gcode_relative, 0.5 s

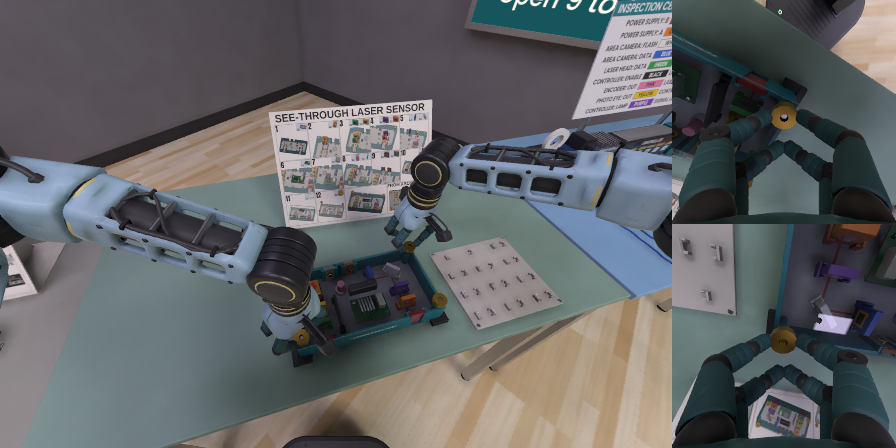R 526 -161 74, 8 4 -100, -43 90 0, 21, tips 18 -19 130, 19 18 130, -19 6 126, -19 -6 126. L 318 73 75, 6 6 -100, -68 73 0, 21, tips 19 19 130, 19 -19 130, -19 -6 126, -19 6 126. Base. Head 0 47. Camera 133 -1 549, 68 0 -73, 0 -100 0

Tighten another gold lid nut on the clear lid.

T1 G91 G1 X-6.4 Y-17.7 Z-0.3 A-0.1 B0.3 C-63.3 S6.3
T2 G91 G1 X-1.3 Y-18.9 Z-0.4 A-0.5 B-0.1 C-63.2 S6.2
